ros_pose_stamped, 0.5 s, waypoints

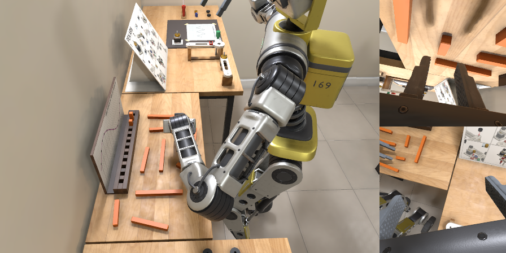R 335 -279 377, 41 41 -82, 71 -70 1, 110. L 356 74 52, 25 -66 -71, 94 35 0, 34. Base. Camera 101 781 769, 21 -69 -69, -96 -29 0
right_pose: {position: {x: 0.3349, y: -0.2791, z: 0.3770}, orientation: {x: -0.880, y: -0.368, z: -0.279, w: 0.114}}
right_gripper: {position: 0.1100}
left_pose: {position: {x: 0.3562, y: 0.0738, z: 0.0521}, orientation: {x: 0.527, y: 0.759, z: -0.217, w: 0.314}}
left_gripper: {position: 0.0340}
base: {forward: 0.0000, left: 0.0000, turn_left: 0.000}

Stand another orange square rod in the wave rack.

right_pose: {position: {x: 0.3349, y: -0.2792, z: 0.3771}, orientation: {x: -0.880, y: -0.368, z: -0.279, w: 0.114}}
left_pose: {position: {x: 0.3573, y: 0.0683, z: 0.0178}, orientation: {x: 0.528, y: 0.759, z: -0.217, w: 0.314}}
